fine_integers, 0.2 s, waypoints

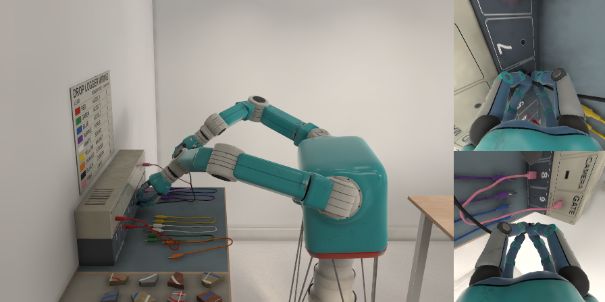R 614 -151 131, 72 10 -69, 58 -64 51, 5, tips 0 -11 123, 3 0 118, 0 7 120, -20 0 125. L 691 51 49, 72 12 -68, -42 -71 -57, 5, tips 0 13 120, 4 0 115, 0 -6 116, -17 0 122. Base. Camera 237 1364 650, 11 -95 -29, -99 -12 2
61440,-15069,13072,23992,11876,10893,480,0,-1118,12267,343,0,11845,0,702,11960,-2017,0,12477,69070,5066,4922,-23925,9103,-9690,508,0,1297,11959,367,0,11538,0,-551,11586,-1748,0,12176,0,0,0

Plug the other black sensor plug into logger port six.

61480,-15053,13048,23995,11880,10885,0,0,187,11469,-575,0,11233,0,-600,11155,691,0,10971,69991,5484,4781,-23575,9194,-9471,0,0,-1400,9767,-2164,0,8973,0,2128,8927,2469,0,8274,16,0,-1
